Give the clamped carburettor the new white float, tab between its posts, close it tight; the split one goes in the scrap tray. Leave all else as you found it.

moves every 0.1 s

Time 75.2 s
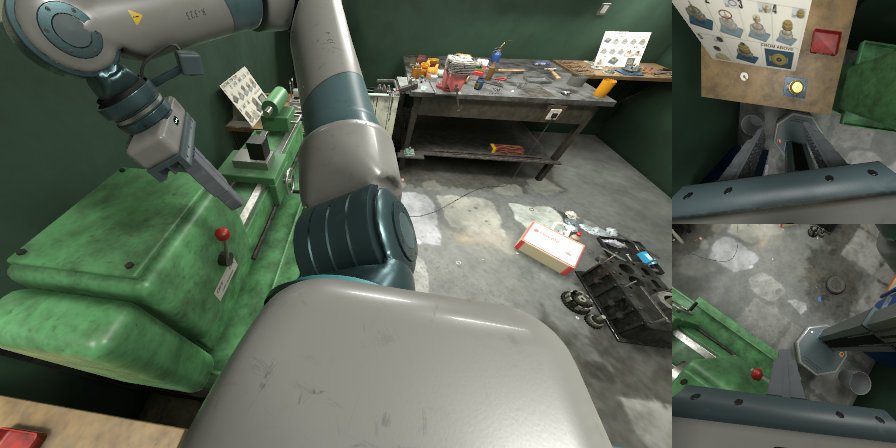C548 R458579330531594510533499406000e493512387 L401580190500600499484501599070e405534109 E420548

hold
hold
hold
hold
E507500
E527499
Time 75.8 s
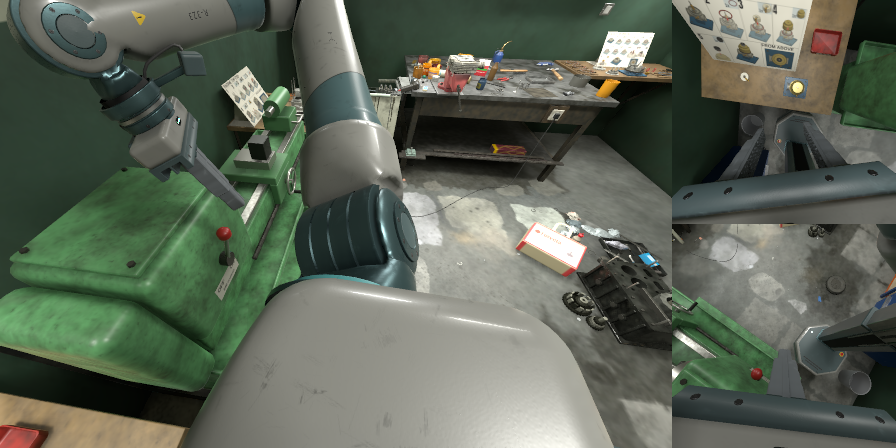C548 R458579331531594510533499406000e494512387 L400580190500600499485501599070e404534109 E420548

E558497
E591494
E619493
E638492
E646491
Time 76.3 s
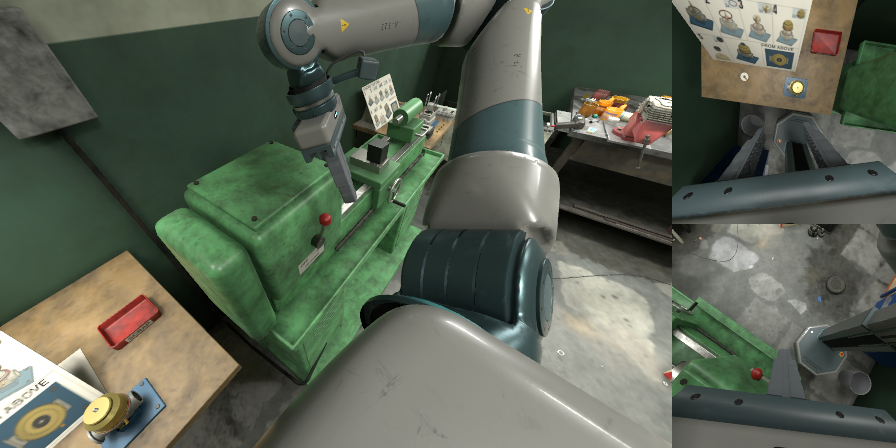C546 R520579339532594492477499403000e580513367 L395580252499600499540501591070e355535182 E453546

E642492
E626493
R500499498 E600494
E566496
hold
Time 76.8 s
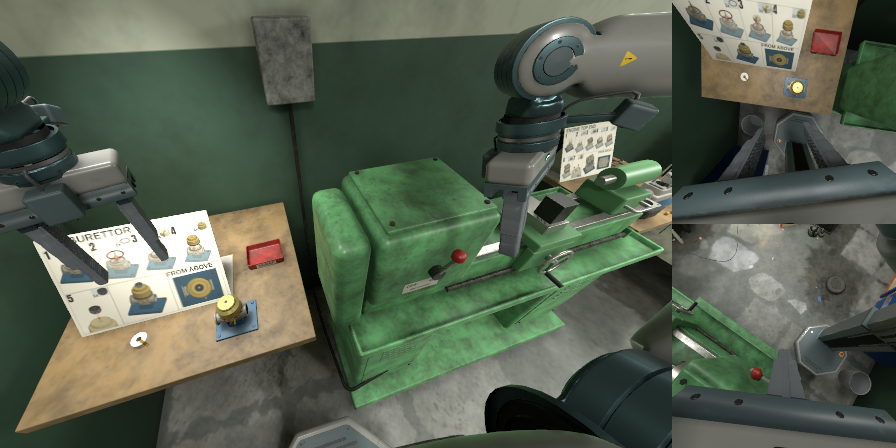C545 R577580312522594476427499432000e643513302 L425581308499600500584501554070e353536271 E486544

hold
hold
hold
hold
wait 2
B499498497
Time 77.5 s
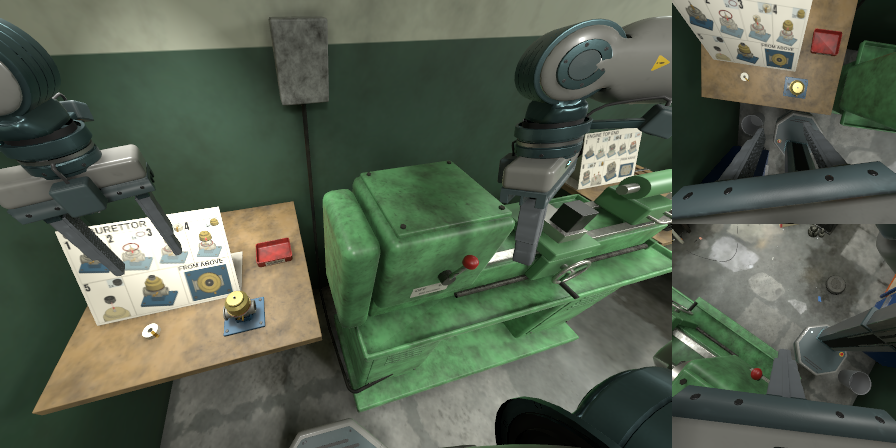C544 R579580309521594475425499434000e645513298 L427581310499600500586501552070e354536275 E488544

B498493488
B495486477
R504500499500500500500 B492479466
B490473455
B488468445
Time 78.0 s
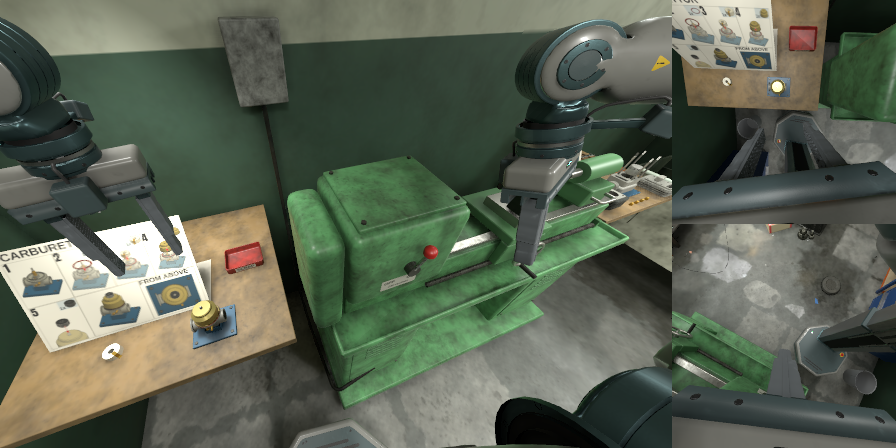C544 R580580309522594475425500434000e642513301 L428581310499600500586501552070e352535272 E488544

B486464438
R501500498 B484460432
B482458427
B481456424
B481456423
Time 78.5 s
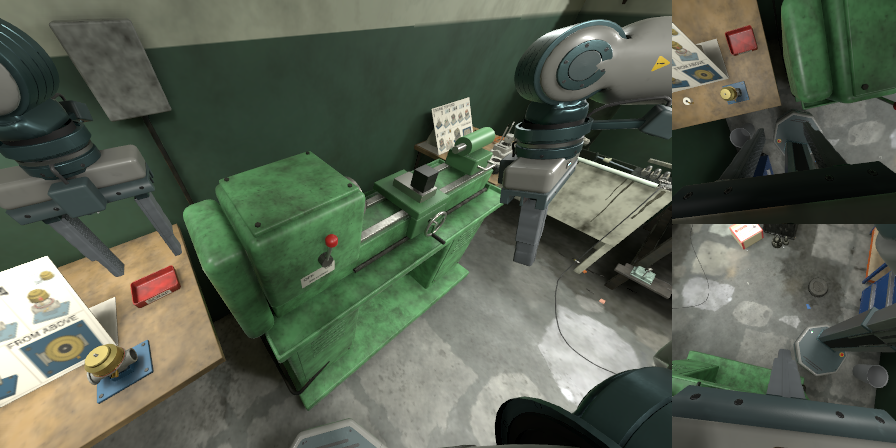C545 R579580309522594475425499434000e640513302 L427581309499600500586501552070e350535270 E488544

B482456424
B483458426
B484460431
B485464438
B488468446
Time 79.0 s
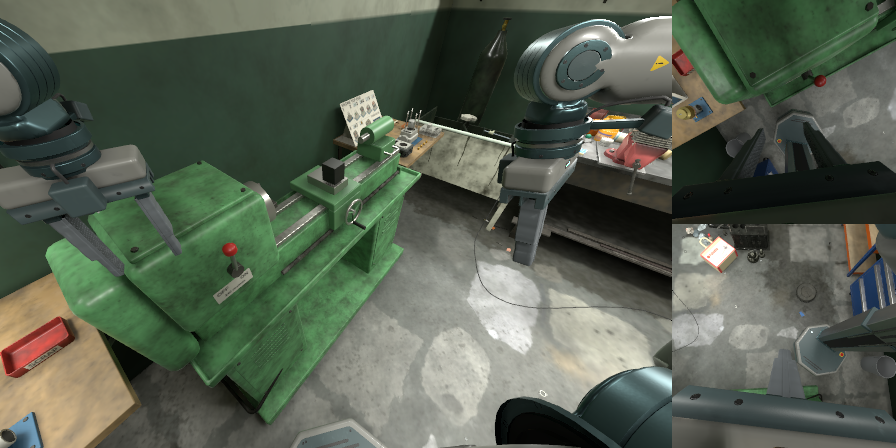C545 R579580309521594475425499434000e640513301 L427581309498600499586502552070e350536272 E488544

B490474455
B492480465
B495486476
B498493488
B501498495
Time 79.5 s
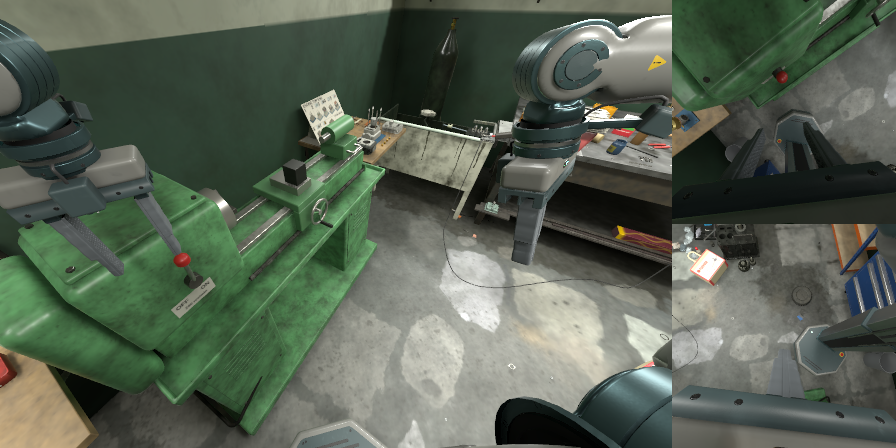C544 R578580310521594475425499434000e643513299 L426581310498600500586502552070e352536275 E488544

B504498493
B507496487
B511494480
L505498499500500500500 B515492473
B519490467
